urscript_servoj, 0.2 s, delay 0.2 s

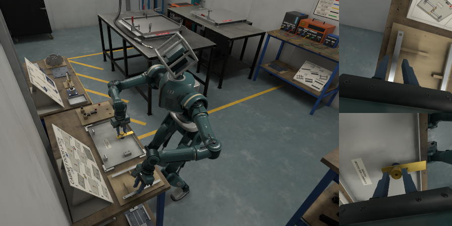R joints 81 14 -77 93 -98 101 167, 441 -5 57, 1 -1 -100, -100 1 -1, 30. L joints 81 71 -82 95 -103 68 25, 538 407 46, 41 -1 -91, -2 -100 0, 31. Torso joints 338. Base. Camera 813 1013 1055, -46 -64 -62, -83 55 5
servoj([1.4205, 0.2495, -1.3508, 1.6189, -1.7169, 1.7625, 2.9157]) # right
rq_move(185) # right
servoj([1.4215, 1.2309, -1.4361, 1.6580, -1.7928, 1.1803, 0.4375]) # left
rq_move(183) # left
set_torso([0.338])
set_base([0.000, 0.000, 0.0000])

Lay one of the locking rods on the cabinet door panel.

servoj([1.4206, 0.2501, -1.3514, 1.6207, -1.7181, 1.7616, 2.9140]) # right
servoj([1.3919, 1.2191, -1.4457, 1.6424, -1.8087, 1.1423, 0.4414]) # left
